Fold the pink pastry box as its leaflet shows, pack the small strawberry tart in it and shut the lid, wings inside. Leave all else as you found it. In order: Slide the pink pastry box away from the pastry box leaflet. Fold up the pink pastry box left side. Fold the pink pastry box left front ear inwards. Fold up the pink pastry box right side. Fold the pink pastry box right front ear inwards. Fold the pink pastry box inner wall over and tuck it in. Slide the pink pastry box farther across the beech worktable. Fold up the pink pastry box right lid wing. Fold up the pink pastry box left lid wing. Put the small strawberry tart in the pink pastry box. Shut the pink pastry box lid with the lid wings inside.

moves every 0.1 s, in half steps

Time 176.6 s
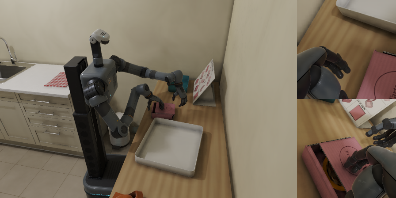C532 R502732592497600504596502528079t517499623i528594624m506595625r483594621e447716506 L548723596472593525429462559054t517488624i527418625m506418625r484418621e482688662

R491514504509508473500 L500554498
R492516499510504467500 L498530498500500498500
R496514497509502471500
R506508499505500483500
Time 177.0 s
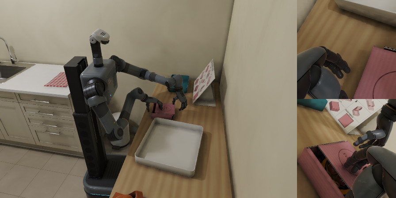C532 R502735593518598510595480523078t517499623i528594625m506594625r483594621e439718501 L548730595472593526428462559054t517488624i527418625m506418625r484418621e481691661

R513502498 L496500501
R510500500500500500500 L483498505
L471498505
L465500504
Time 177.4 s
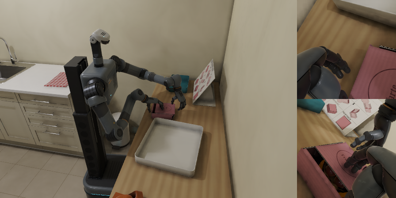C532 R504735593520597511595478522078t517499623i528594625m506594625r483594621e439718500 L545730596472593525428463559054t517488624i527418625m506418625r484418621e479692664

L465500502
L469502502
L475500504
L475500504
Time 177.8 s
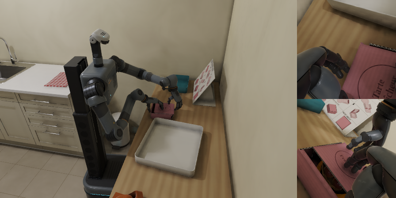C532 R504735593520597511595478522079t517498623i528594625m506594625r483594621e439718500 L538730597473593525428463559055t517488624i527417625m506418625r484418621e476693667

L475500502
L479502502
Rt500504501 L483502503i500503500
hold
